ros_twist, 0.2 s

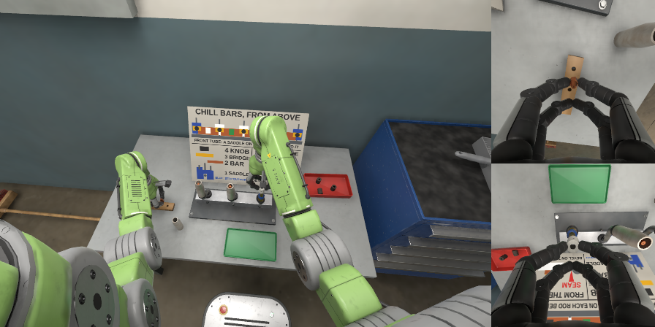R 497 -16 996, 0 0 -100, -1 100 0, 13, tips 18 -14 146, 18 15 146, -18 4 146, -18 -6 146. L 474 399 831, 0 0 -100, -99 -16 0, 9, tips 19 13 146, 18 -12 146, -18 -6 143, -18 6 143. Base. Head 5 55. Camera 106 8 1666, 57 5 -82, 9 -100 0

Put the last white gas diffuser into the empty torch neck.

right_twist: {linear: {x: -0.008, y: -0.011, z: -0.004}, angular: {x: 0.00, y: 0.00, z: 0.00}}
right_gripper: {position: 0.000}
right_thumb: {thumb_x: 0.000, thumb_y: 0.000, thumb_z: 0.000}
right_index: {index_x: 0.000, index_y: 0.000, index_z: 0.000}
right_middle: {middle_x: 0.000, middle_y: 0.000, middle_z: 0.000}
right_ring: {ring_x: 0.000, ring_y: 0.000, ring_z: 0.000}
left_twist: {linear: {x: 0.000, y: 0.000, z: 0.000}, angular: {x: 0.00, y: 0.00, z: 0.00}}
left_gripper: {position: 0.000}
left_thumb: {thumb_x: 0.000, thumb_y: 0.000, thumb_z: 0.000}
left_index: {index_x: 0.000, index_y: 0.000, index_z: 0.000}
left_middle: {middle_x: 0.000, middle_y: 0.000, middle_z: 0.000}
left_ring: {ring_x: 0.000, ring_y: 0.000, ring_z: 0.000}
cmd_vel: {linear: {x: 0.000, y: 0.000}, angular: {z: 0.00}}
head: {pan: 0.00, tilt: 0.00}
